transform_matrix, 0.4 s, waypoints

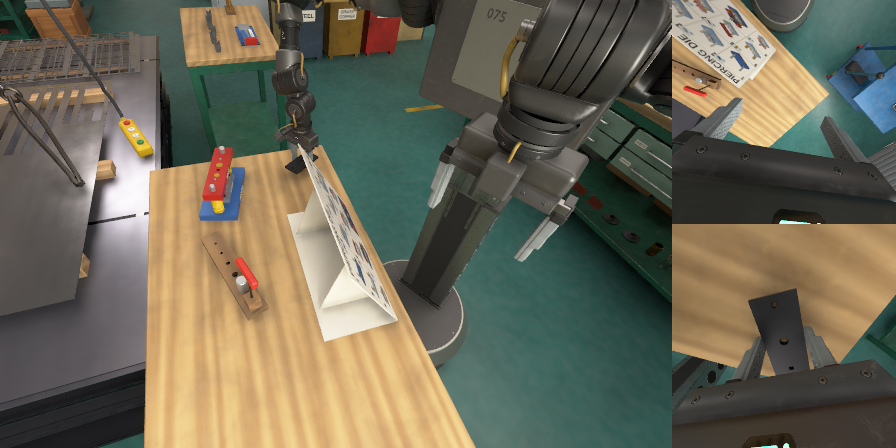R 203 -511 891, 0 0 -100, 10 -100 0, 54. L 511 131 1336, -1 0 -100, 0 100 0, 110. Base. Camera 844 169 1635, -52 -40 -76, -67 74 6
right matrix: 0.995 0.100 0.000 0.203 0.100 -0.995 0.001 -0.511 0.000 -0.001 -1.000 0.891; gripper: 0.054
left matrix: -1.000 -0.003 -0.005 0.511 -0.003 1.000 0.000 0.131 0.005 0.000 -1.000 1.336; gripper: 0.110
base: 0.000 0.000 0.000

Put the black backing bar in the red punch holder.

right matrix: 0.989 0.146 -0.006 0.211 0.146 -0.989 -0.003 -0.513 -0.007 0.002 -1.000 0.928; gripper: 0.044
left matrix: -1.000 -0.003 -0.005 0.510 -0.003 1.000 -0.001 0.132 0.005 -0.001 -1.000 1.336
